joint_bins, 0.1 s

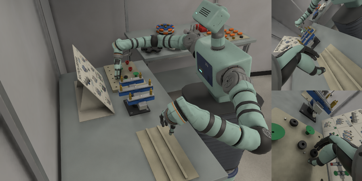R joints 59 66 -36 84 127 -84 -22, 572 -280 16, 0 0 -100, 37 93 0, 38, tips 12 14 104, 18 65 105, 3 64 105. L joints 39 82 -1 99 157 -114 -15, 442 356 140, 1 0 -100, -13 99 0, 36, tips 13 -15 104, 18 -64 105, 3 -63 105. Torso joints 180. Base. Camera 656 911 750, -13 -80 -58, -98 18 -3

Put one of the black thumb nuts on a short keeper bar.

128 128 128 128 128 128 128 96 129 133 128 128 125 129 128 125 129 128 128 128 128 128 128 128 114 128 128 128 128 128 128 128 128 128 128 128 128 128
